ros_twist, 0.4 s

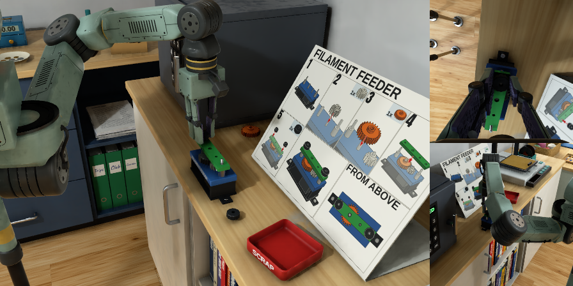R 577 67 961, 1 0 -100, 97 24 1, 24. Base. Camera 343 -724 1405, 27 82 -50, 95 -31 0

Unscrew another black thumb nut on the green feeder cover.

twist: {linear: {x: 0.000, y: 0.001, z: 0.000}, angular: {x: 0.00, y: -0.02, z: 0.01}}
gripper: {position: 0.039}
cmd_vel: {linear: {x: 0.000, y: 0.000}, angular: {z: 0.000}}
